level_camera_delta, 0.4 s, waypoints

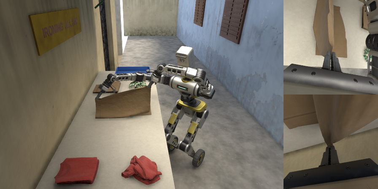R -383 764 1456, -59 73 -34, 27 -22 -94, 4. L 58 668 1473, -46 87 19, 7 -18 98, 4. Base. Camera 923, 0 45 89, 100 1 0

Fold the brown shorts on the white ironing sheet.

R504500480500498500502 L504499490500498500496 B499500498
